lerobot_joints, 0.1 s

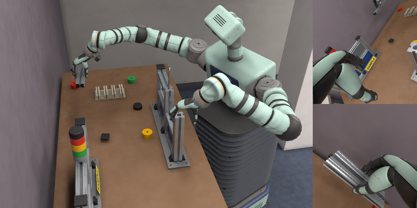R joints 99 76 -65 75 97 -99 85, 664 -423 282, 0 -2 -100, 83 -56 1, 34, tips 12 19 107, 20 65 108, 3 67 109. L joints 94 76 -41 97 135 -95 33, 544 200 358, -3 -9 -100, -69 72 -4, 63, tips 5 -4 104, 18 -84 106, 3 -75 106. Torso joints 149. Base. Camera 1202 966 1142, -47 -67 -58, -82 57 0
{"right_j1.pos": 99.0, "right_j2.pos": 76.3, "right_j3.pos": -65.0, "right_j4.pos": 74.7, "right_j5.pos": 97.0, "right_j6.pos": -98.6, "right_j7.pos": 84.7, "right_grip.pos": 43, "right_thumb_x.pos": 12.3, "right_thumb_y.pos": 19.1, "right_thumb_z.pos": 107.1, "right_index_x.pos": 20.3, "right_index_y.pos": 65.3, "right_index_z.pos": 108.0, "right_middle_x.pos": 2.8, "right_middle_y.pos": 66.7, "right_middle_z.pos": 109.0, "left_j1.pos": 94.4, "left_j2.pos": 75.7, "left_j3.pos": -41.2, "left_j4.pos": 96.8, "left_j5.pos": 134.8, "left_j6.pos": -95.2, "left_j7.pos": 32.8, "left_grip.pos": 78, "left_thumb_x.pos": 5.2, "left_thumb_y.pos": -4.1, "left_thumb_z.pos": 103.6, "left_index_x.pos": 18.3, "left_index_y.pos": -83.6, "left_index_z.pos": 106.1, "left_middle_x.pos": 3.2, "left_middle_y.pos": -75.1, "left_middle_z.pos": 105.6, "t1.pos": 149.0, "forward.pos": 0.0, "left.pos": 0.0, "turn_left.pos": 0.0}

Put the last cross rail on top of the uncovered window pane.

{"right_j1.pos": 104.4, "right_j2.pos": 72.6, "right_j3.pos": -66.1, "right_j4.pos": 77.3, "right_j5.pos": 100.6, "right_j6.pos": -105.6, "right_j7.pos": 91.4, "right_grip.pos": 24, "right_thumb_x.pos": 13.5, "right_thumb_y.pos": 49.0, "right_thumb_z.pos": 98.8, "right_index_x.pos": 19.2, "right_index_y.pos": 50.8, "right_index_z.pos": 106.1, "right_middle_x.pos": 3.3, "right_middle_y.pos": 50.7, "right_middle_z.pos": 105.3, "left_j1.pos": 94.5, "left_j2.pos": 75.8, "left_j3.pos": -41.2, "left_j4.pos": 96.8, "left_j5.pos": 134.9, "left_j6.pos": -95.2, "left_j7.pos": 32.9, "left_grip.pos": 78, "left_thumb_x.pos": 5.2, "left_thumb_y.pos": -4.0, "left_thumb_z.pos": 103.5, "left_index_x.pos": 19.2, "left_index_y.pos": -84.7, "left_index_z.pos": 105.8, "left_middle_x.pos": 3.2, "left_middle_y.pos": -75.2, "left_middle_z.pos": 105.6, "t1.pos": 148.3, "forward.pos": 0.0, "left.pos": -0.3, "turn_left.pos": 0.0}
